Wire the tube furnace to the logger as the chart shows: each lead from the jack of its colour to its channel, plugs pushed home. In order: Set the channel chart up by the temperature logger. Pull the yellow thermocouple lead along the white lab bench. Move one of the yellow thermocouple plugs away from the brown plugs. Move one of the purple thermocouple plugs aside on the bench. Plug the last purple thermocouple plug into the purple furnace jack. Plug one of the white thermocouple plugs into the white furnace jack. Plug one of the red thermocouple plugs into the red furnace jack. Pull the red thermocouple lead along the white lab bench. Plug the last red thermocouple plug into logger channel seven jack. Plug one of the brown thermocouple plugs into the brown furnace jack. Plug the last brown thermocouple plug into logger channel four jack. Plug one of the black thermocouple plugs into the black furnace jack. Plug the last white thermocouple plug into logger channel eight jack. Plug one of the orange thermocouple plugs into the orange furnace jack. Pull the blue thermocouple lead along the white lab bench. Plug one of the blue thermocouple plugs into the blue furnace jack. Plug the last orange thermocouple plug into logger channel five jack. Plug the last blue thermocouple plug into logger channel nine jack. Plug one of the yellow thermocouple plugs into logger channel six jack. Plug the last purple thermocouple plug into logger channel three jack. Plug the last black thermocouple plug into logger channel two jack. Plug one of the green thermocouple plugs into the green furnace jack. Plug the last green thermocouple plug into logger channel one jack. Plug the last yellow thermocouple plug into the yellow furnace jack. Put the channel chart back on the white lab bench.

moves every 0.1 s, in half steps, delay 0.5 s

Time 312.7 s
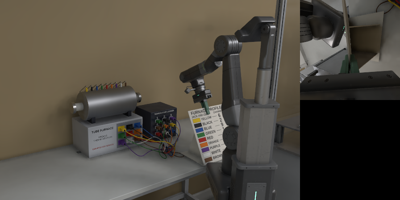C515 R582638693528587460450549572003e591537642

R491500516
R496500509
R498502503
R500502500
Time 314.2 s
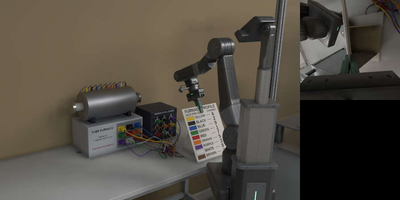C515 R575638702528587460450549571003e586541650

R495486506508500506500
R492470511516500512500
R491456513523500516500
R495444506531500522500
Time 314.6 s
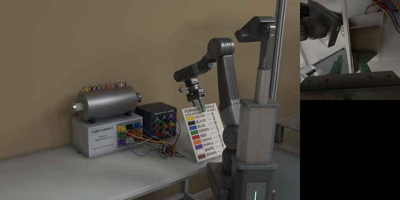C515 R575639702528587460450549571040e586541650

R504438495535500523500
R514442481532500521500
R519450474526500519500
R519462474519500514500
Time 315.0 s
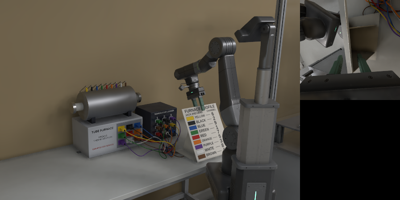C515 R573634704523592468447540575040e589538644

R515470476515500511500
R513480482510500507500
R510488490505500504500
R506496495502500501500
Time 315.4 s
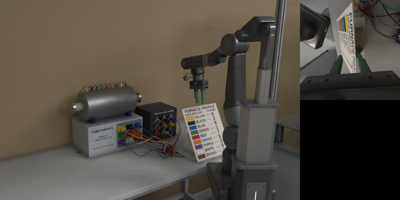C515 R574622702508599490443513581040e602533624

hold
hold
hold
hold
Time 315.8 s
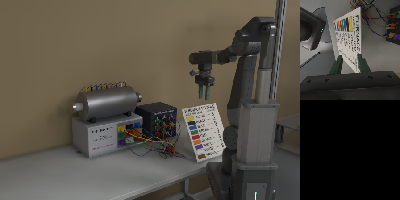C515 R578616698501600500442501582040e608533614

hold
R499500502
hold
hold
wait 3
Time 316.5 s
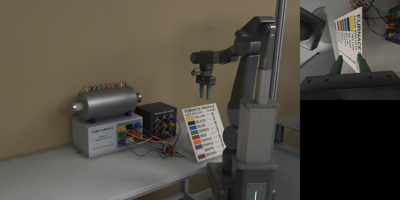C515 R578616698500600500442500582040e608533614

hold
R500500500
hold
hold
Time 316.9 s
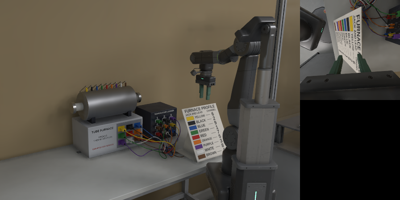C515 R578616698500600500442500582040e608533614

hold
hold
hold
hold
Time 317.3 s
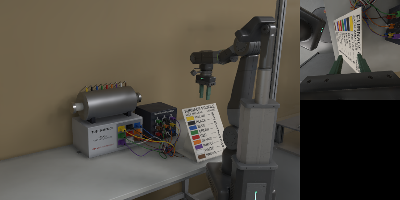C515 R578616698500600500442500582040e608533614

hold
hold
hold
hold
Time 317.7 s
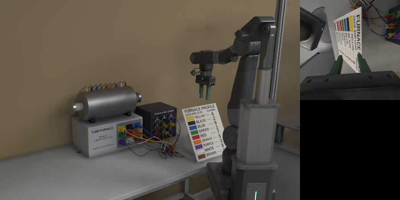C515 R578616698500600500442500582040e608533614

done
